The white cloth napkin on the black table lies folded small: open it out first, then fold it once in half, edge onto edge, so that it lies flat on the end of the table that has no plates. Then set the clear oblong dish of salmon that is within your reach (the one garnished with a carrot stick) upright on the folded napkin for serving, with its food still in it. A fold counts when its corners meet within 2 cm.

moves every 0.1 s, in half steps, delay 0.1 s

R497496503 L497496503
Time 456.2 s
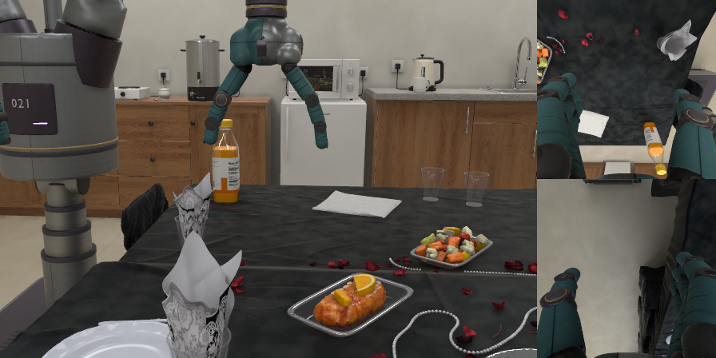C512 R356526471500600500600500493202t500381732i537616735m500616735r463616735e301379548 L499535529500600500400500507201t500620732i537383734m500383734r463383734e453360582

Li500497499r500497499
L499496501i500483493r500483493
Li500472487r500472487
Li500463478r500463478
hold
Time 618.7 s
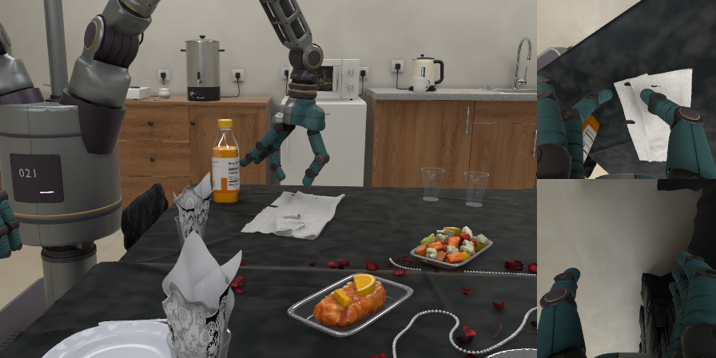C512 R356575471500600500600500493202t500381732i537616735m500616735r463616735e301428548 L519581639492600505586509449060t500545732i537342712m500457734r463340711e465407601

L499498501i500493494r500494494
L499506507
L496516513
L496524516
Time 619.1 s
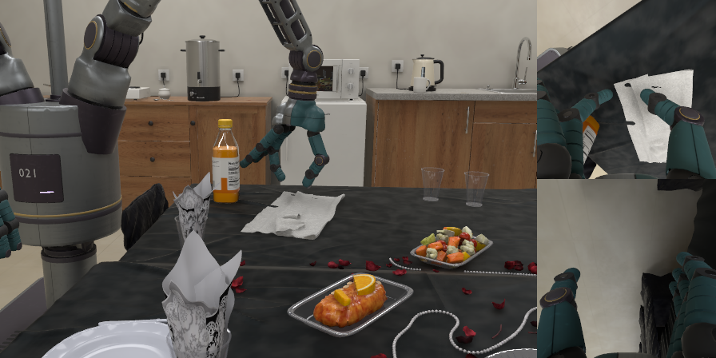C512 R356575471500600500600500493202t500381732i537616735m500616735r463616735e301428548 L519583639492600505586510449060t500545732i537336707m500457734r463340711e466408601

L498524514
L498518509
L497510506
L494506503
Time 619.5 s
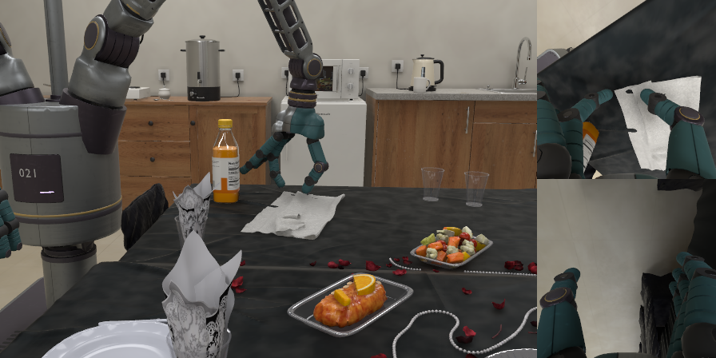C512 R356575471500600500600500493202t500381732i537616735m500616735r463616735e301428548 L519588641492600505586510449060t500545732i537336707m500457734r463340711e469412602

L490504505
L482502505
L473500508
L468500509
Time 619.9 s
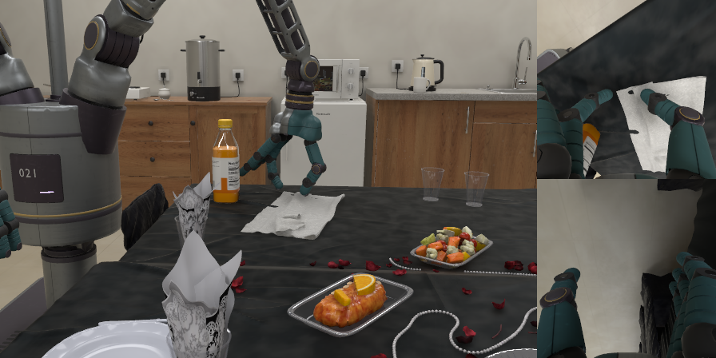C512 R356575471500600500600500493202t500381732i537616735m500616735r463616735e301428548 L517589642492600505586509449061t500546732i537336707m500457734r463340711e470411602

L468500511
L466500510500500503500
L466500510
L466500510t500499500e500496506
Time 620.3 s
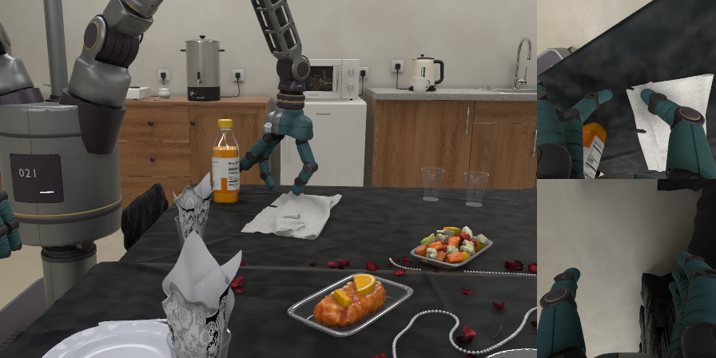C512 R356575471500600500600500493202t500381732i537616735m500616735r463616735e301428548 L511589644493600504586508449061t500546732i537336707m500457734r463340711e469408605

L466500510
L466500510
L468500509t500498500
L473502508
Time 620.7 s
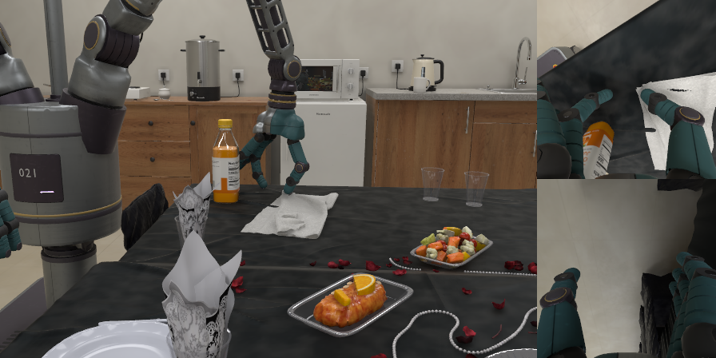C512 R356575471500600500600500493202t500381732i537616735m500616735r463616735e301428548 L504589646493600504586508449061t500546732i537336707m500457734r463340711e467405608

L480502507
L487502505
L492502503
hold
